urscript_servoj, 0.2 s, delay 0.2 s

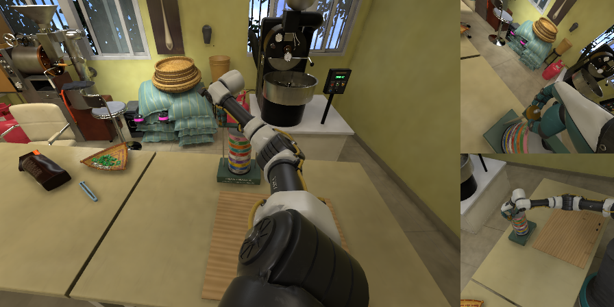R joints 29 66 69 40 -76 27, 421 -738 324, 1 0 -100, 66 -75 0, 27, tips 15 24 124, 24 66 126, 6 66 125, -10 40 66, -22 39 59. Torso joints 453. Base. Head -62 38. Camera 30 -84 748, 37 -69 -63, -88 -47 0
servoj([0.5111, 1.1507, 1.1956, 0.7037, -1.3187, 0.4772])
rq_move(182)
set_thumb([0.015, 0.024, 0.124])
set_index([0.024, 0.066, 0.126])
set_middle([0.006, 0.066, 0.125])
set_ring([-0.010, 0.040, 0.066])
set_little([-0.022, 0.039, 0.059])
set_torso([0.453])
set_base([0.000, 0.000, 0.0000])
set_head([-1.0785, 0.6714])

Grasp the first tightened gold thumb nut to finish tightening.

servoj([0.8003, 0.9002, 1.0027, 0.1011, -1.5611, 0.8894])
rq_move(241)
set_thumb([0.017, 0.044, 0.119])
set_index([0.023, 0.056, 0.123])
set_middle([0.006, 0.057, 0.121])
set_ring([-0.010, 0.040, 0.063])
set_little([-0.021, 0.039, 0.056])
set_base([0.000, 0.000, -0.0003])
set_head([-1.0761, 0.6701])
